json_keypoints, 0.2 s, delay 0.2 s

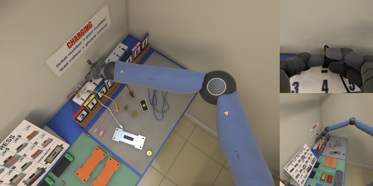R 598 -1180 885, 37 -53 -76, -76 -64 8, 5, tips 0 -16 158, 15 8 161, -15 16 160. Base. Camera 427 -610 1880, -8 -35 -94, -98 19 1
{"arm": {"points": [553.4, -1116.1, 976.3, 607.4, -1171.9, 883.9, 588.1, -1188.2, 886.0], "thumb": [0.0, -15.9, 158.3], "index": [15.2, 8.0, 160.5], "middle": [-15.2, 15.8, 159.6]}, "base": [0.0, 0.0, 0.000]}

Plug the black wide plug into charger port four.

{"arm": {"points": [553.1, -1113.0, 975.5, 604.8, -1170.6, 883.2, 589.7, -1183.6, 885.0], "thumb": [0.0, -12.1, 156.1], "index": [15.2, 3.3, 157.7], "middle": [-15.2, 12.8, 158.4]}, "base": [0.1, 0.0, 0.000]}
